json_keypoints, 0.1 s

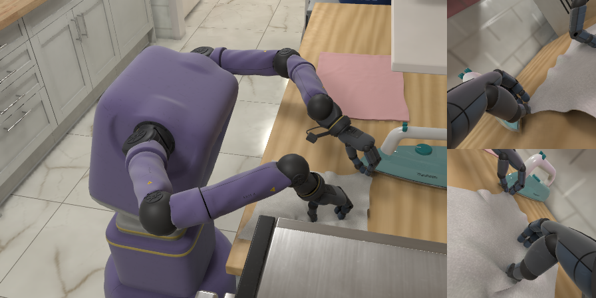R 631 -327 915, 0 0 -100, 88 48 0, 47, tips 19 9 105, 26 72 106, 7 72 106. L 713 -142 919, 36 -17 -92, -82 41 -40, 3, tips 18 -30 105, 26 -49 107, 7 -49 107. Camera 656 -1144 1730, -25 76 -61, 96 27 -6
{"right": {"points": [631.1, -327.5, 1034.7, 601.5, -343.1, 914.7, 660.3, -310.9, 914.7], "thumb": [18.7, 9.5, 105.5], "index": [26.3, 72.0, 106.1], "middle": [7.2, 72.0, 106.1]}, "left": {"points": [669.6, -121.8, 1029.3, 703.3, -137.5, 914.7, 722.4, -146.9, 923.9], "thumb": [17.9, -30.3, 105.3], "index": [26.3, -49.1, 106.5], "middle": [7.2, -49.1, 106.5]}}

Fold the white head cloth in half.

{"right": {"points": [627.8, -338.7, 1021.4, 591.3, -358.3, 901.7, 662.2, -319.6, 901.0], "thumb": [11.7, -2.8, 105.3], "index": [26.3, 73.6, 106.9], "middle": [7.2, 72.4, 106.9]}, "left": {"points": [672.0, -120.4, 1025.5, 702.6, -133.5, 909.2, 728.0, -146.0, 921.4], "thumb": [11.5, -22.8, 106.5]}}
